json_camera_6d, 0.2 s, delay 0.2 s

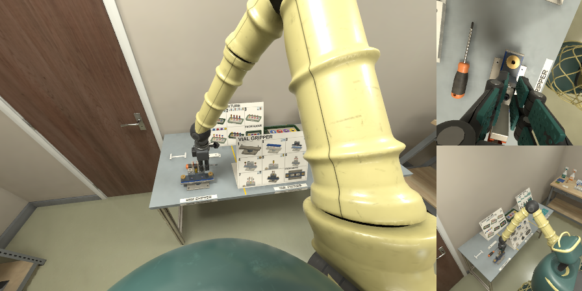R -74 108 763, 0 73 69, 13 68 -72, 14. Camera 751, 0 -73 -68
{"arm": {"position": [-0.074, 0.108, 0.763], "rotation": [0.991, -0.089, 0.097, 0.131, 0.682, -0.719], "gripper": 0.014}}

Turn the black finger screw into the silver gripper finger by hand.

{"arm": {"position": [-0.064, 0.105, 0.767], "rotation": [0.991, -0.089, 0.097, 0.132, 0.682, -0.719], "gripper": 0.014}}
